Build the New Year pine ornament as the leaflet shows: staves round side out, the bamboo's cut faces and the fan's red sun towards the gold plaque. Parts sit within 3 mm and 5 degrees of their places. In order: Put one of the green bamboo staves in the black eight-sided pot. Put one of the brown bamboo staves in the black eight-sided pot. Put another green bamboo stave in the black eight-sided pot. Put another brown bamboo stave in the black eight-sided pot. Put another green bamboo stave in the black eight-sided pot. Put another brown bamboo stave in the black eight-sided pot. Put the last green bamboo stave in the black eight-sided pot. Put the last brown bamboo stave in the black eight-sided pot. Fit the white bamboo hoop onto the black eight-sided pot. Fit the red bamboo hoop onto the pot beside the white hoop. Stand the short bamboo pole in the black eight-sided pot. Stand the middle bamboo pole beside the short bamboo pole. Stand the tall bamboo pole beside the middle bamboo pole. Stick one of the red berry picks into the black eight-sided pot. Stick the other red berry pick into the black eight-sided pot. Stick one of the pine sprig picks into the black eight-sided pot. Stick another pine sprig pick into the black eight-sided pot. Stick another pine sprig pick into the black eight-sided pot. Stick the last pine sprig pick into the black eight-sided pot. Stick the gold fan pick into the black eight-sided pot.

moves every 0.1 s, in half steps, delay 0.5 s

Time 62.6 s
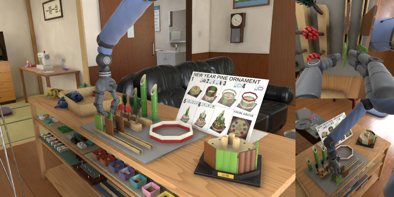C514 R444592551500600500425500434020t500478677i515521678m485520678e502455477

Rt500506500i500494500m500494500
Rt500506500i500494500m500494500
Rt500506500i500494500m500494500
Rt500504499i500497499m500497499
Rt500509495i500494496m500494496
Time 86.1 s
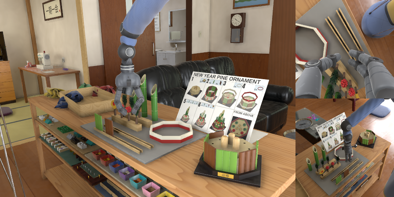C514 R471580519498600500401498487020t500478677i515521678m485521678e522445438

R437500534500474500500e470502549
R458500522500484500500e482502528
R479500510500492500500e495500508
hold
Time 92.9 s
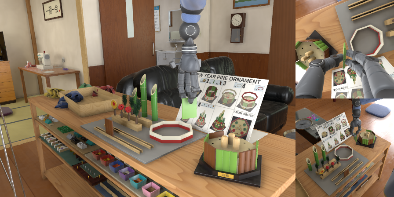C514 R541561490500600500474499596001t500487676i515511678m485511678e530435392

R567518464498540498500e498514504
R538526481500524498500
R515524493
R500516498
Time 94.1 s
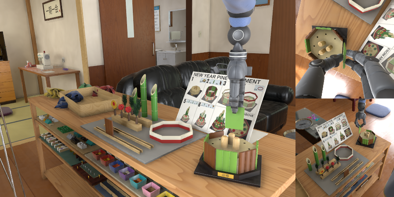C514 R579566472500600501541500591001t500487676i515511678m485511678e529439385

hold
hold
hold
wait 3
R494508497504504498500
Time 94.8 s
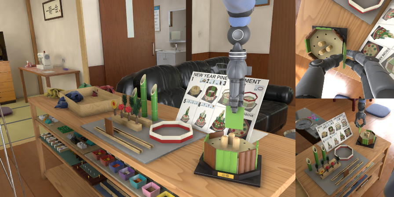C514 R579566472500600501541500591001t500487676i515511678m485511678e529439385

R493520493506506495500
R495538492506504495500
R496550498502500498500t500514494i500489496m500487494
R494558499496500502500
R496554498490500503500e498528546
R496544498490500503500e500522550
R496530498492500503500
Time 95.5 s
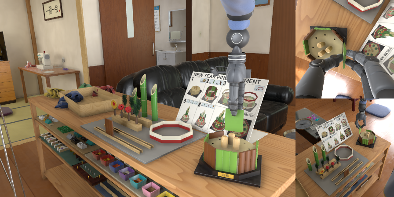C514 R578569472502600503543497590001t500487676i515511678m485511678e528440383

R496522496
R496518496
R496518498502500498500
R496518500504500498500
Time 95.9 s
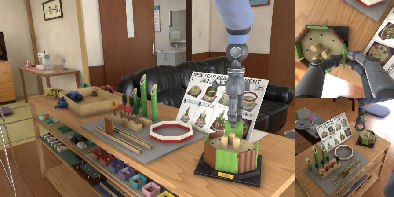C514 R578583471499600498543502590001t500487676i515511678m485511678e528447390

R496516498506500497500
R496512498508500495500
hold
R498500498
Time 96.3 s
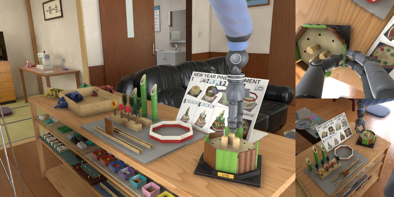C514 R578588471499600497543503590001t500487676i515511678m485511678e528449392

hold
hold
hold
hold
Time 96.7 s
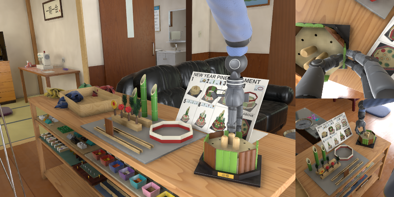C514 R578591471501600501543499590001t500487676i515511678m485511678e527451390

Rt500507497i500494498m500494498
Rt500499500i500499500m500499500
Rt500498500i500501500m500501500
Rt500497500i500503500m500503500
Rt500497500i500504500m500504500
Rt500495500i500507499m500506499
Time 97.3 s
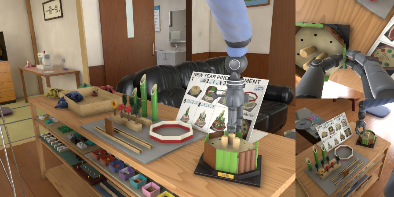C514 R578591471501600501543498590001t500487676i515511678m485511678e527451389

Rt500494501i500505500m500505500
Rt500493501
Rt500494501
Rt500495501
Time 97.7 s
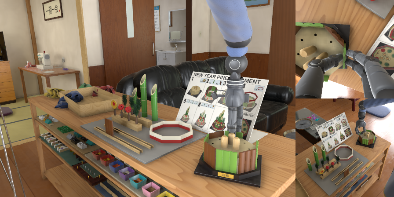C514 R578591471501600501543498590006t500485676i515513678m485513678e527451389

Rt500496501
hold
hold
R498474500t500498501
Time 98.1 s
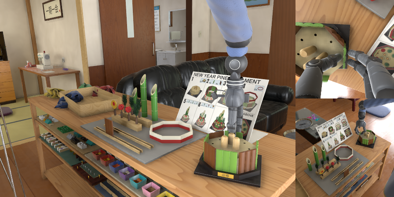C514 R578591471501600501543498590016t500480676i515518678m485518678e527451389

R492448503500498500500t500496501i500502500m500502500
R471432513500484500500t500501500
R442434523500468500500e505464484
R413458534498450500500e503470494
R393484543498436502500t500502500e503486508
R382502546498430502500e501498516
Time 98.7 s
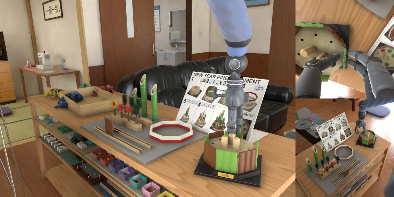C514 R578588471501600501543498590020t500476677i515518678m485518678e527449387

R384502546498430502500e502496522
R382504546498428502500e503498530
R382504546500430502500e503500534
R380500549500430502500
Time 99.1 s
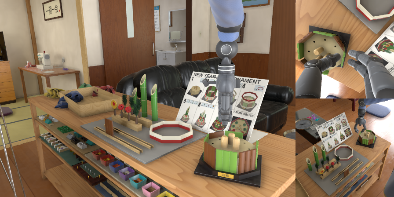C514 R568577475502600502523498597021t500477677i515520678m485520678e528443384

R382500546500430500500
R382502546498430500500
R383502544498430500500e499500558
R382500548500430502500e498498564
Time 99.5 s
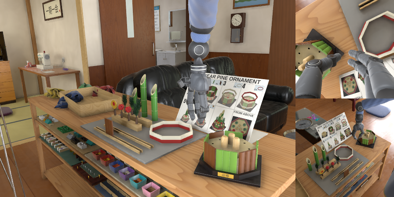C514 R540579485500600501465499594019t500478677i515520678m485520678e529441391

R382502546500430502500e496500567
R382502546500430500500e492506573
R384500546498432500500e489506579
R384500546498432500500e485506584
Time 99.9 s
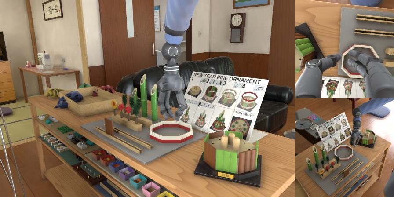C514 R516579495500600501424500565019t500478677i515520678m485520678e529442403

R382502546500430500500e483504584
R382502546500430500500e478504590
R384502546500432500500e474506591
R393500541500438500500e471504585
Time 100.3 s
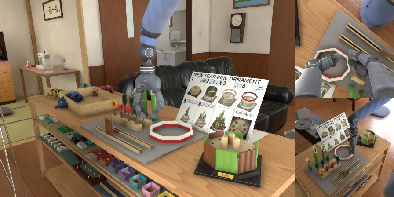C514 R491580504500600500402500518019t500478677i515520678m485520678e527442421

R409502534500446500500
R434500526500460502500
R455500516500474502500
R477498508500488500500
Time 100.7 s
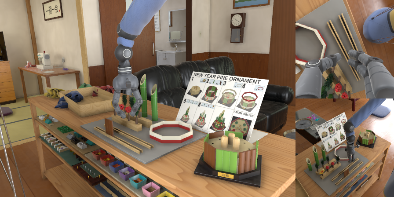C514 R467581514500600500405500468019t500478677i515520678m485520678e522443442

R490498503500496500500
hold
hold
hold
